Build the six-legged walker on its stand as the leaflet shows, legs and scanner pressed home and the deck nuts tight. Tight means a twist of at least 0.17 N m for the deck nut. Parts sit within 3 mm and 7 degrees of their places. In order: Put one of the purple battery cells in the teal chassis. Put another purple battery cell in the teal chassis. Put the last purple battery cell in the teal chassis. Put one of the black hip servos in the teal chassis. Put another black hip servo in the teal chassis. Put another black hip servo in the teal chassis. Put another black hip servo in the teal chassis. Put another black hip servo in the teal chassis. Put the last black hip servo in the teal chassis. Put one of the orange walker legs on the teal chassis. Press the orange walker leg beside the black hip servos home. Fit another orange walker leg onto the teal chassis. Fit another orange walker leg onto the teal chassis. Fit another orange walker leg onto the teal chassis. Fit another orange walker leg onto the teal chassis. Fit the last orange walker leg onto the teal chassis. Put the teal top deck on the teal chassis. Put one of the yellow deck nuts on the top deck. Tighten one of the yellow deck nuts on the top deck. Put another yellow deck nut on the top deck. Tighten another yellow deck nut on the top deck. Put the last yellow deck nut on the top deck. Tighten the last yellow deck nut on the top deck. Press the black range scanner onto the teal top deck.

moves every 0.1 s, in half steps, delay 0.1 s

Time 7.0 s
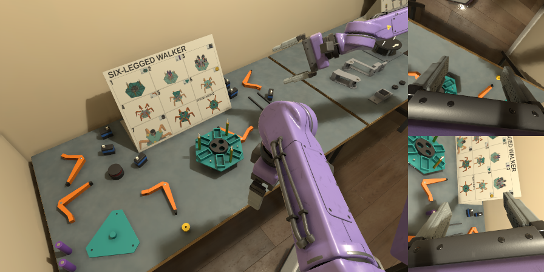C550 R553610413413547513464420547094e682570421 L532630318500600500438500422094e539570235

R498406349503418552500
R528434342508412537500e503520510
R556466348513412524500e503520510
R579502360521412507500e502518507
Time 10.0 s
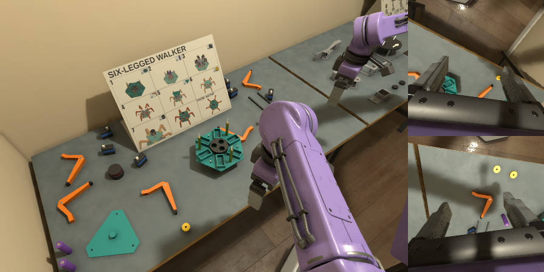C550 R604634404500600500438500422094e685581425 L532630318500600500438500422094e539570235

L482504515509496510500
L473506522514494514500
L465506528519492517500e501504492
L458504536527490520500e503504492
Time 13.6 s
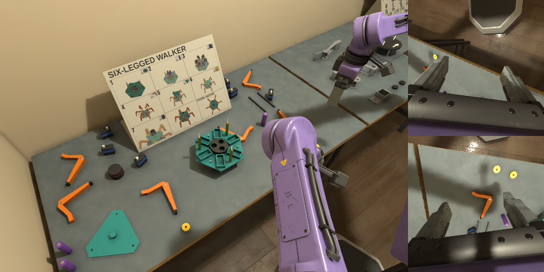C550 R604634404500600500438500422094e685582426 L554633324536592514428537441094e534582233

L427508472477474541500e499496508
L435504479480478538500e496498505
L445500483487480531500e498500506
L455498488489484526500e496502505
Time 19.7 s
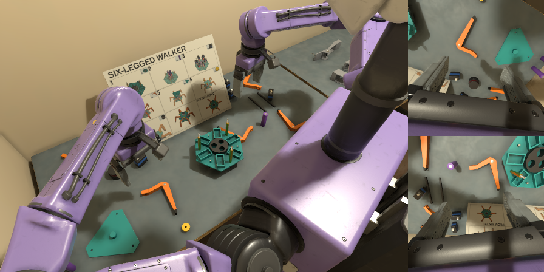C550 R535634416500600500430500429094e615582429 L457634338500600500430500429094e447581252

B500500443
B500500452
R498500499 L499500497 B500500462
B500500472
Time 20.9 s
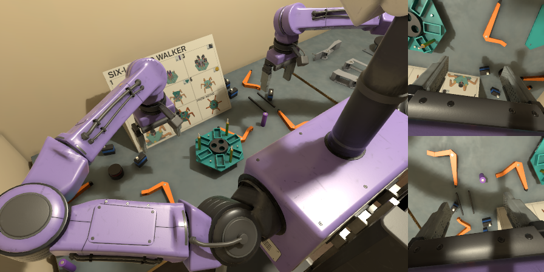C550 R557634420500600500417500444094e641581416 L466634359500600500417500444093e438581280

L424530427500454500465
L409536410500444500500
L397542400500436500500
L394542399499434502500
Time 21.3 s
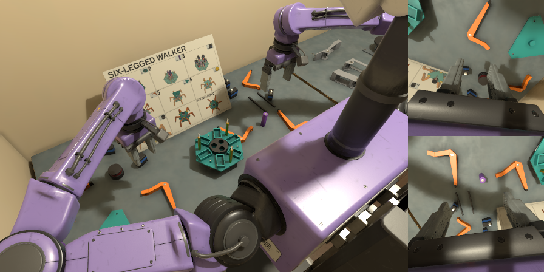C550 R557634420500600500417500444094e641581416 L452639347501600501435501424044e438589267

L392544398497434501500
L391544396497432501500
L391544396497432501500e548584430
L391544396497432501500e548568441
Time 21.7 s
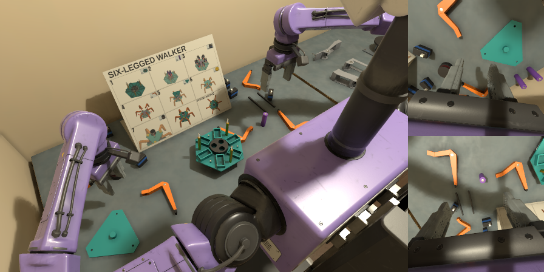C550 R557634420500600500417500444094e641581416 L434647329501600501470501405044e444608249

L389542393497432501500e546554453
L391542396497434501500e540548465
L399540403497438501500
L408536412497444501500
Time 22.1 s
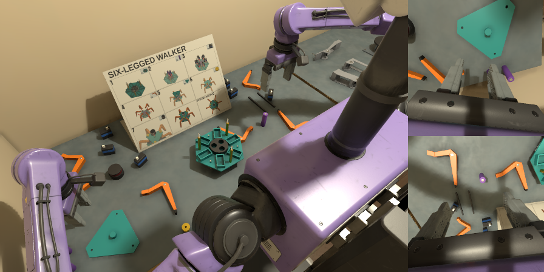C550 R557634420500600500417500444094e641581416 L415654311501600501510501400044e452619240

L429528430499456502500
L448520450499468502500
L470510470499482502500
hold
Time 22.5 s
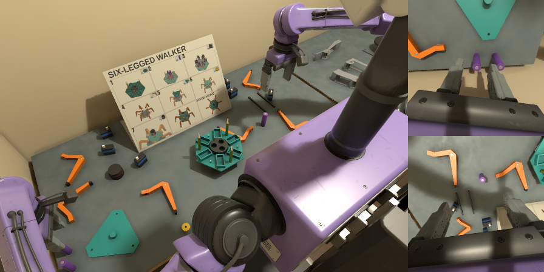C550 R557634420500600500417500444094e641581416 L403659300501600501534500406044e455623237

L495500496
hold
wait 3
L501498503
hold
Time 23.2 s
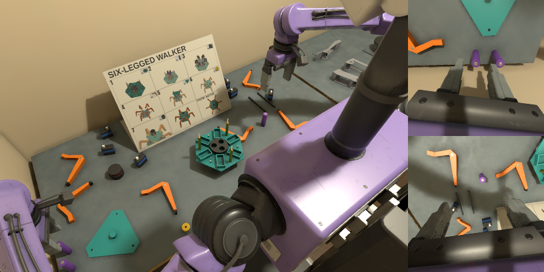C550 R557634420500600500417500444094e641581416 L402660299500600500536500407044e455623237

hold
L500500500
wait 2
L500526500
L501552498e509522499
L499566497e511528500
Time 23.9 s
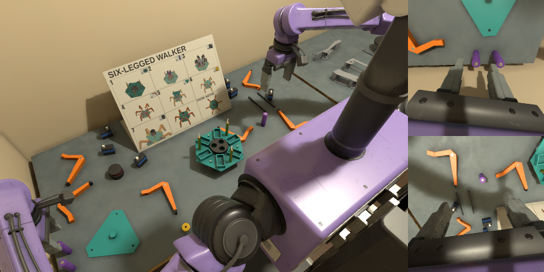C550 R557634420500600500417500444094e641581416 L402660299500600500536500407044e455623237

L499558497
L500536500
L502518501
hold
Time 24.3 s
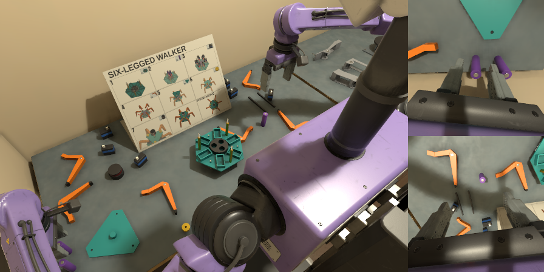C550 R557634420500600500417500444094e641582416 L402671299501600500536500407044e457627237

L500500500499498502464
hold
hold
hold
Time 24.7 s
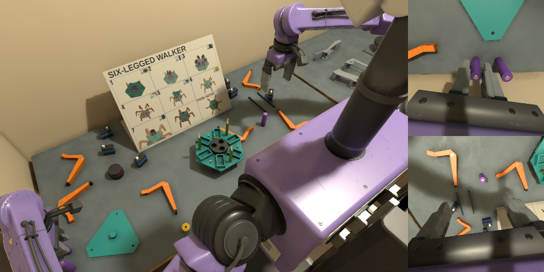C550 R557634420500600500417500444094e641582416 L402671299500600500537500407017e457627237

hold
hold
R485530488500494500460 L515472512500504500500
R473562480500490500460 L533444527500510500500
R471600479500490500468 L568426554500522500500
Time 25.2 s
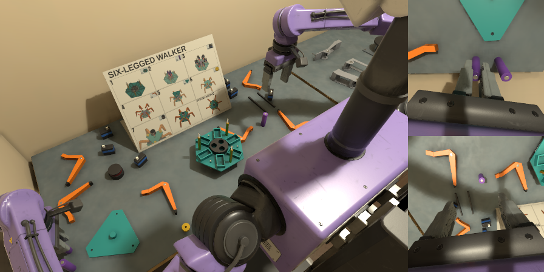C550 R556637419500600500418500443061e640582416 L403669300499600500536500407017e457627237

R481616487e477536524 L597428574499532497500e480468508
R493608495e484540520 L618434593499538497500e471464517
R499586497e493536514 L629440598499540497500
R501550498 L632446602501542498500
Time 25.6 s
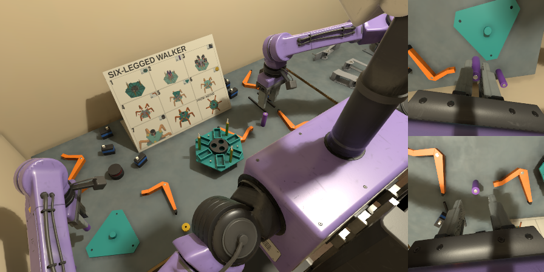C550 R552655417501600500420500440044e635586420 L419657313499600500518500402017e454622238

L632450600501542498500
R500504500 L630450599501542498500
L632448600501542498500
L632448602501542498500
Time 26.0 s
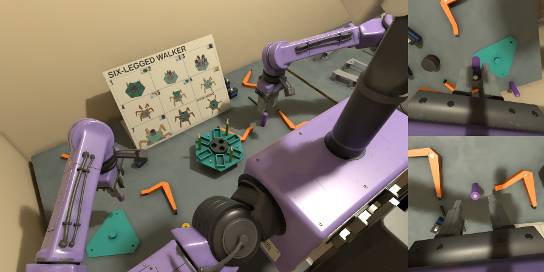C550 R552660417500600500420500440044e635589421 L441648330499600499493499400017e446611246

L632448602501542498500
L632448600501542498500
L632448600501544498500
L632448600503544497500e507396642
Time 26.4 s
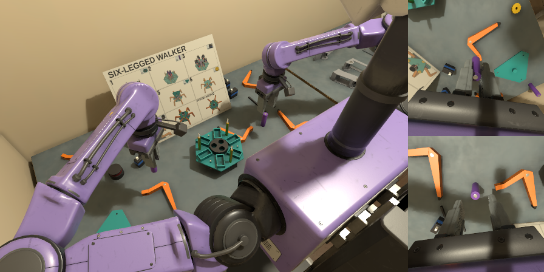C550 R552660417500600500420500440044e635589421 L464639347498600499469498405017e438591265

L634450602503542497500e522410648
L634454602503542497500e536426651
L632468602501540498500e547440650
L624510595501536498500e547470644
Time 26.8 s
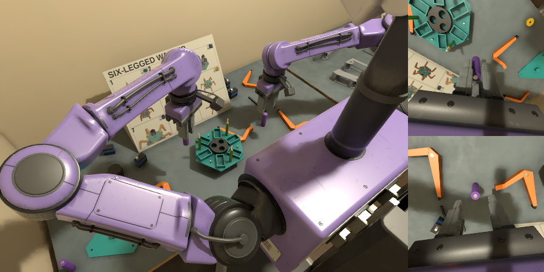C550 R552660417500600500420500440044e635589421 L486630364499600500446499416017e441573291

L607558580501526498500e540502633
L574600556503516497500e522532601
L540616531e504546567
L515602512e493546538
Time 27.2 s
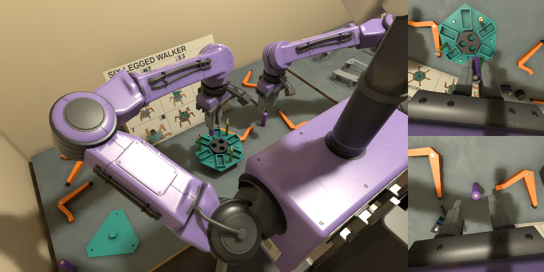C550 R553660417500600500420500440044e635589421 L503640377499600499434498425017e449571314

L504574501e493536521
L501542498
hold
hold
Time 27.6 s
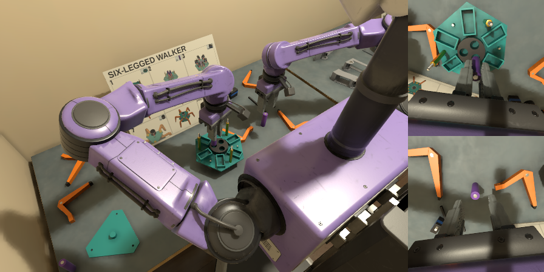C550 R552660417500600500420500440044e635589421 L504653378500600500433500425017e448577320

hold
L500500500
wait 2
L500502500
L500506500
L500510500
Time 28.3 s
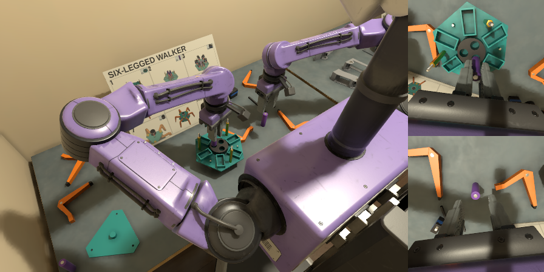C550 R552660417500600500420500440044e635589421 L504653378500600501433500425017e448578320

L500512500
L500514500
L501514498
L500514500
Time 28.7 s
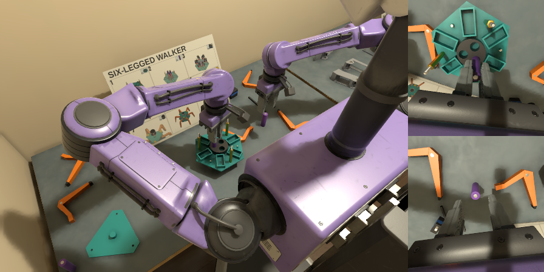C550 R552660417500600500420500440044e635589421 L504655378500600500434500425017e448578320

L500512500
L500514500501500498500
L500514500
L500514500
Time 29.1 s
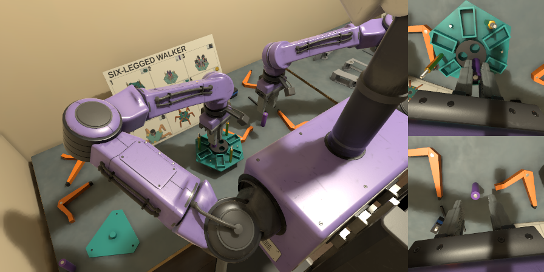C550 R552660417500600500420500440044e635589421 L504658378500600501434501425017e447579321

L500514500
L501514498
L500516500e497512503
L500500500
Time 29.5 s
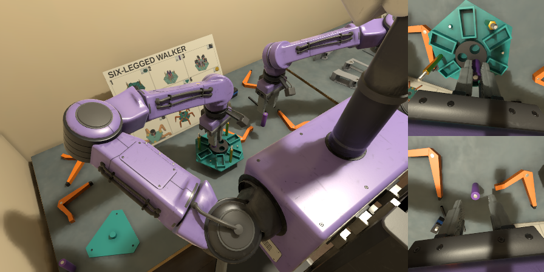C550 R553659417500600500420500440044e635589421 L504659378500600501434501425017e447580321

hold
hold
hold
hold
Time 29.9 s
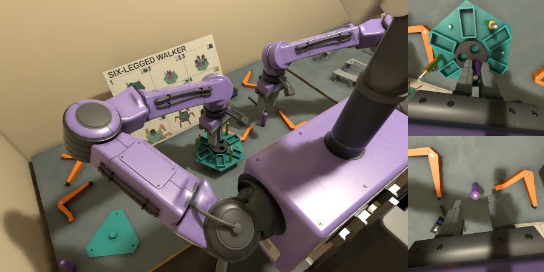C550 R552660417500600500420500440044e635589421 L504659378501600501433501425017e447580321

hold
R500526500 L500500500500500500510
R500552500 L500496500
R503566499 L500478500
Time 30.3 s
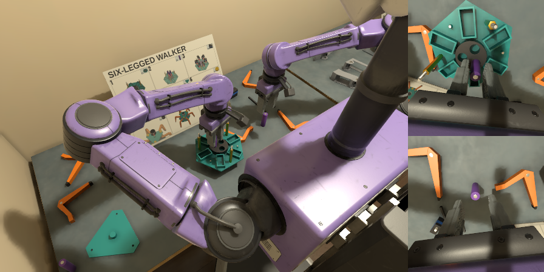C550 R552662417500600500420500440044e635589421 L504659378500600501433501425027e447580321

R503558499500500500464 L499454502
R501536498 L499434502
L502430501
L501450498
